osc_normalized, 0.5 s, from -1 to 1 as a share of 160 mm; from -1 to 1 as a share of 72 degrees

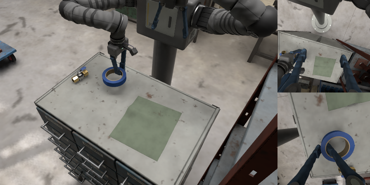R 437 -22 69, 0 0 -100, 100 3 0, 18. L 305 150 280, 0 0 -100, -12 99 0, 124. Camera 1036 476 778, -56 -36 -75, -55 83 1

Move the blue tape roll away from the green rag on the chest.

[-0.084, -0.178, -0.013, 0.000, 0.002, -0.229, 1.00, 0.000, 0.000, 0.000, 0.000, 0.000, 0.000, -1.00]
